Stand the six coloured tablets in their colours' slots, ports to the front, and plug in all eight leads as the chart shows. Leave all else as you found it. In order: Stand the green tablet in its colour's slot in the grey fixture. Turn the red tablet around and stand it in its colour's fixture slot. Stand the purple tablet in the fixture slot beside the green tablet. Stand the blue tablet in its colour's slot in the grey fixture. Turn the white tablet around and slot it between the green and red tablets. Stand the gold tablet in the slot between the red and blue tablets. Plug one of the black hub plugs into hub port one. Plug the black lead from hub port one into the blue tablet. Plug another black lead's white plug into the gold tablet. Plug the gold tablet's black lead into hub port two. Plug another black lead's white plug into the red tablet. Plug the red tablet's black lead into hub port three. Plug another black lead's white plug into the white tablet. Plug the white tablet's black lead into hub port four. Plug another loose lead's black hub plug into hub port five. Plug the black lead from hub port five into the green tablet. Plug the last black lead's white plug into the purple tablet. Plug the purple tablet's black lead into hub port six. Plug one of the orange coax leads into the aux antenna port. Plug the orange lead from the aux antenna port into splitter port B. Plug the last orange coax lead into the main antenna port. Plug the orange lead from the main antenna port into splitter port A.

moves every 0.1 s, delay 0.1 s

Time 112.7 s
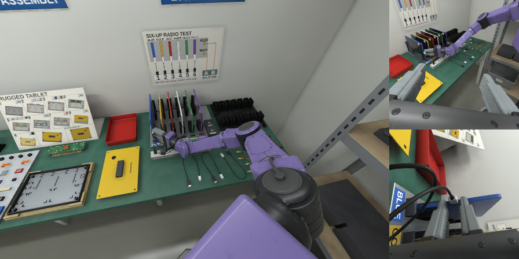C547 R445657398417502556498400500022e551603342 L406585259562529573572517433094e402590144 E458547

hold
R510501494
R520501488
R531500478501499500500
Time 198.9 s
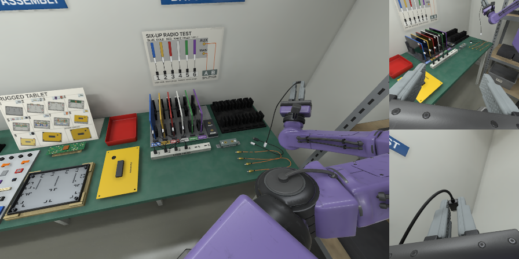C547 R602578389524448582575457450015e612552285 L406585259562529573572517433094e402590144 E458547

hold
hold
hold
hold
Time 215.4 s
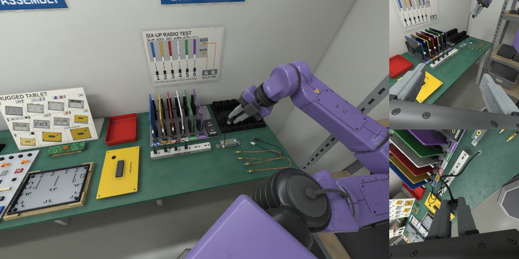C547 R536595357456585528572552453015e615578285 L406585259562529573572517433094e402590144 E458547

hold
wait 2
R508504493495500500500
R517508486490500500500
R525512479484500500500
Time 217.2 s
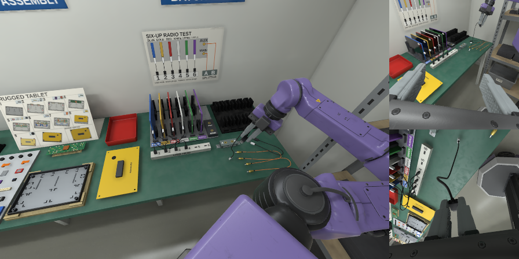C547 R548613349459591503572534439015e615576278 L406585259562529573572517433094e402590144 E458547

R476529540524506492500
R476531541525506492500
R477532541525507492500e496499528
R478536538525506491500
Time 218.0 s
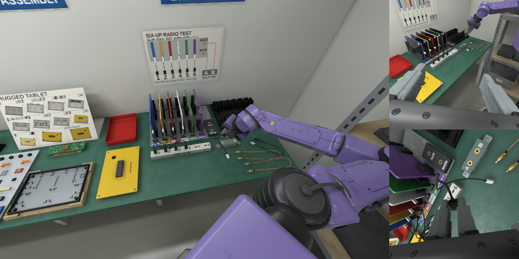C547 R535634372480585549574546451015e613577295 L406584259562529573572517433094e402590144 E458547

R457529511523488486500
R455527508523485483500
R455527506523483481500
R458526505522481479500
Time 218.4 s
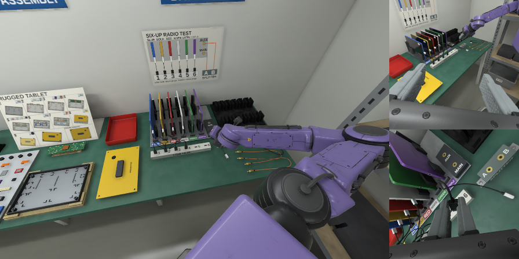C547 R523644377486573567585544470015e605576313 L406584259562529573572517433094e402590144 E458547

R461525505522479477500
R466525505520478476500
R469525505518478476500
R474526506515481478500
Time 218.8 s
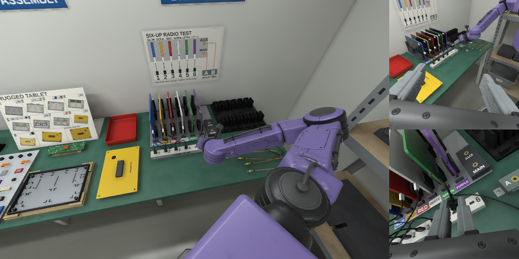C547 R511652379487560579597525497015e591577331 L406585259562529573572517433094e402590144 E458547

R479527507512484481500
R485526508508489487500
R491523508
R496516505502497497500
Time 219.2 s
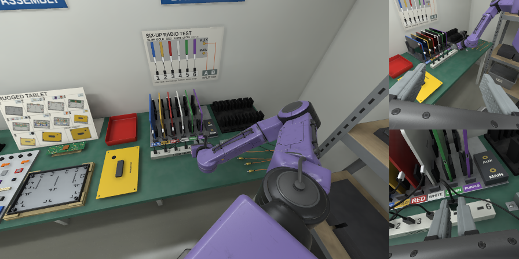C547 R504660381484551585598503517015e578580340 L406585259562529573572517433094e402590144 E458547

hold
hold
hold
hold
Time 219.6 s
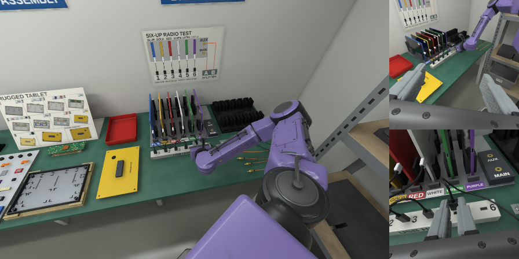C547 R503664382483550585598500520015e575581341 L406584259562529573572517433094e402590144 E458547

hold
hold
hold
hold
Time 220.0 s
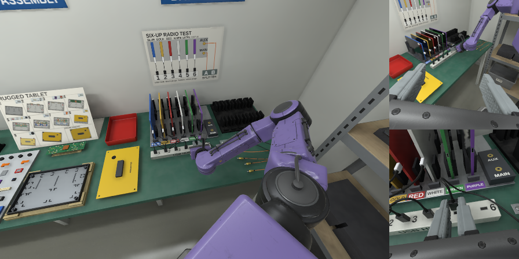C547 R503664382483550585598500520015e575581341 L406585259562529573572517433094e402590144 E458547

hold
hold
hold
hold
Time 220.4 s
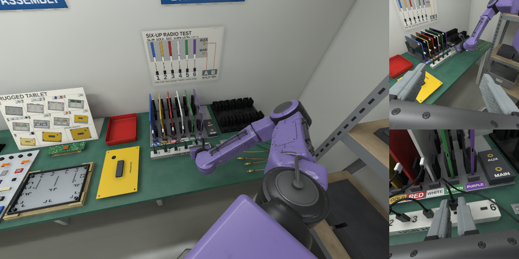C547 R503664382483550585598500520015e575581341 L406584259562529573572517433094e402590144 E458547

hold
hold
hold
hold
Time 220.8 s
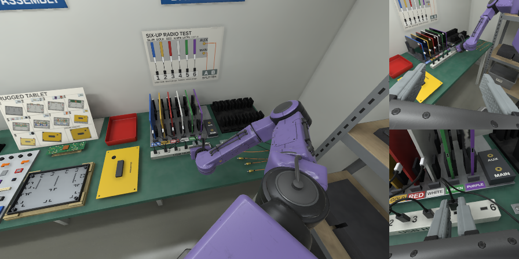C547 R503664382483550585598500520015e575581341 L406584259562529573572517433094e402590144 E458547

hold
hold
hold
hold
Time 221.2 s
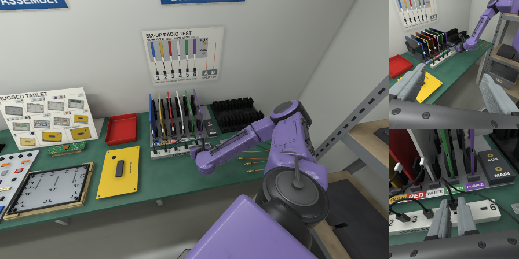C547 R503664382483550585598500520015e575581341 L406584259562529573572517433094e402590144 E458547

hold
R500502501
R499504502499500499500
R499506502498501499500
R499506502
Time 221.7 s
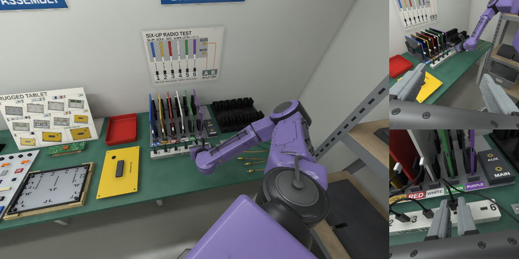C547 R503664382483550585598500520015e574581341 L406584259562529573572517433094e402590144 E458547

R500506502498501500500
R500507501
R500507500499500500500
R500508500
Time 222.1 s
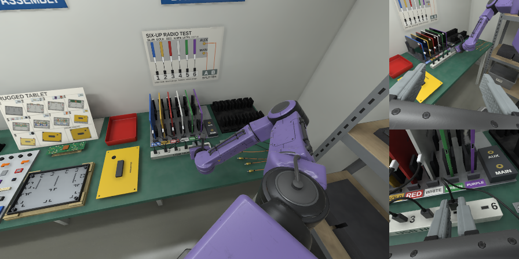C547 R503666383484552584598500519015e573581342 L406585259562529573572517433094e402590144 E458547

R500508500
R500508500
R500509500
R499510501
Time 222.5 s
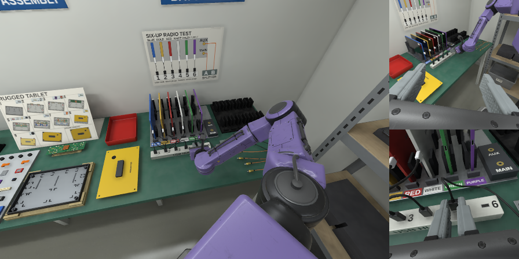C547 R503668383484551584598500519015e572582343 L406584259562529573572517433094e402590144 E458547

R499511501
R498512501
hold
R500501501500500500500
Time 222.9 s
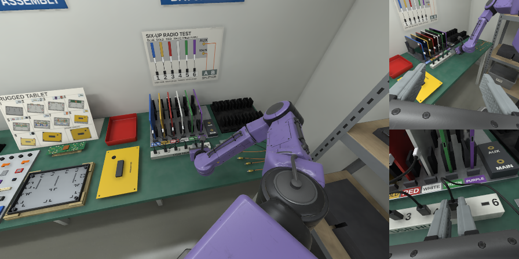C547 R502670383484551585598500518015e570583344 L406585259562529573572518433094e402590144 E458547

R499501501498499500500
hold
hold
hold
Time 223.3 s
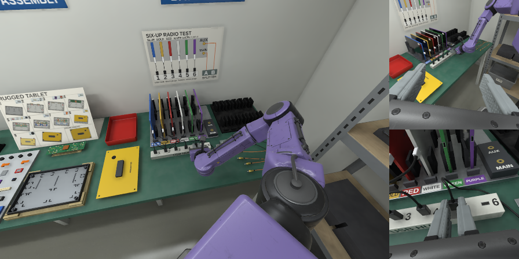C547 R503670383484551584598500518015e571583343 L406585259562529573572517433094e402590144 E458547

hold
hold
hold
hold
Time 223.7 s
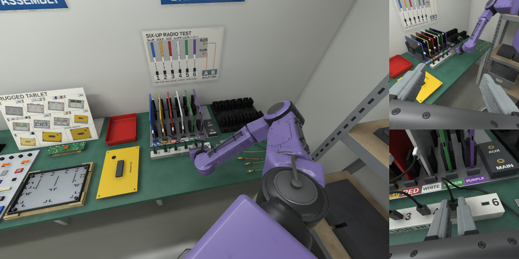C547 R503670383484552584598500519015e571583343 L406584259562529573572517433094e402590144 E458547

hold
R500500500500500500500
hold
hold
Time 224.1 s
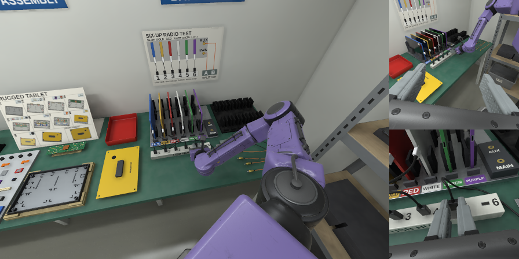C547 R503670383484552584598500519015e571583343 L406584259562529573572517433094e402590144 E458547

hold
R500500500500500500515
R500500500500500500511
hold
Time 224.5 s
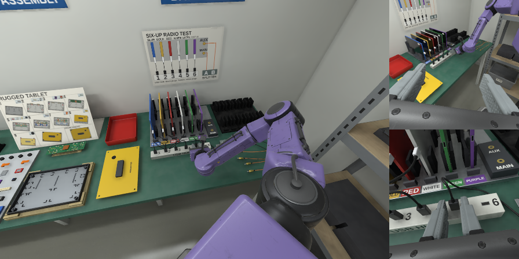C547 R503670383484552584598500519030e571583343 L406584259562529573572517433094e402590144 E458547

hold
R500500500
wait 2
R501495491
R503489480499499500500
R507481468497499499500
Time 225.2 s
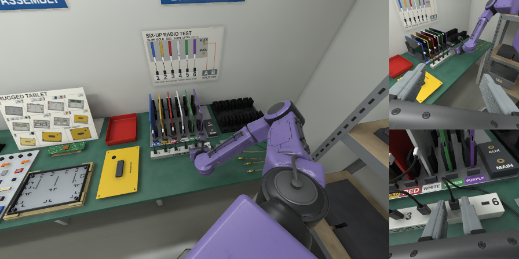C547 R503669381484552584598500519026e572582342 L406585259562529573572517433094e402590143 E458547

R511474463494499497500
R518470472485497492500
R524468485474495488500
R529473497464492484500
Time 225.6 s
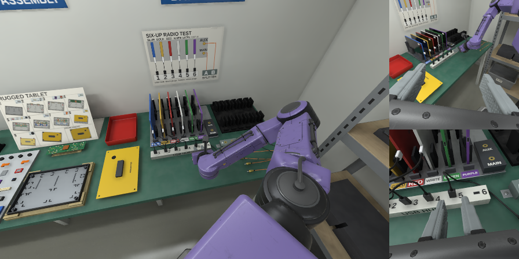C547 R507662372485560579598497520026e579580339 L406585259562529573572517432094e402590144 E458547

R530481502458490483497
R531490503455489483507
R531497504453489483500
R531501504453490482500
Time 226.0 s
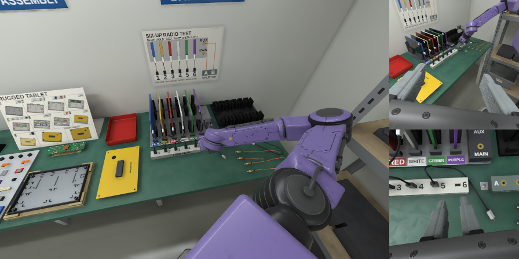C547 R517657373495588546594489532023e594576328 L406584259562529573572517433094e402590144 E458547

R531503504453490482500
R532506504453490482500
R533510504453490482500
R532516504455491483500
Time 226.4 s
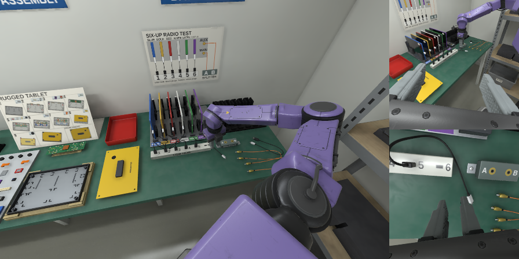C547 R527658374512599500588490547023e590574332 L406584259562529573572517433094e402590144 E458547

R529522504459492484500e437504535
R524524504467493486500
R518522503475494489500
R511515502485496493500
